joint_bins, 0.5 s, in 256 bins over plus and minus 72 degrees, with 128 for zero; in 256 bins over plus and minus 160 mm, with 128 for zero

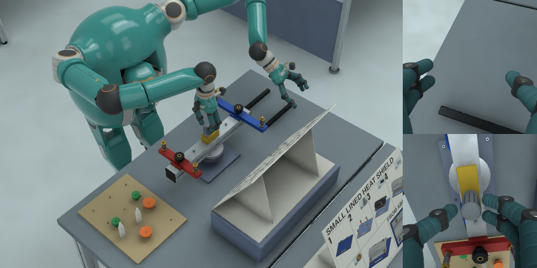R joints 111 34 -76 82 -77 92 -108, 477 8 190, 0 0 -100, 100 -1 0, 30, tips 0 -24 145, 12 23 147, -12 23 146. L joints 67 92 -69 119 -143 59 -3, 541 429 100, 70 26 -67, 35 -94 -1, 90, tips 0 54 146, 12 -53 147, -12 -53 146. Torso joints 470. Base. Camera 1474 -882 1560, -52 45 -73, 68 74 -3

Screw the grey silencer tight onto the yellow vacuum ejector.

125 127 133 128 125 131 62 34 128 133 128 128 121 128 128 122 128 128 128 128 128 128 128 128 182 128 128 128 128 128 128 128 128 128 128 128 128 128
